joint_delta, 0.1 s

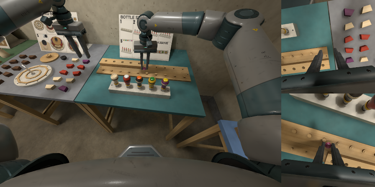R joints 101 15 -99 82 -79 85 -115, 659 -29 58, 0 0 -100, -1 100 0, 23. L joints 102 47 -86 87 -83 102 -146, 653 340 152, 0 0 -100, 13 99 0, 42. Torso joints 580. Base. Camera 130 1 470, 59 0 -80, 0 -100 0

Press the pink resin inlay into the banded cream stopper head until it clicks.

R530463517535526513592477 B500500500
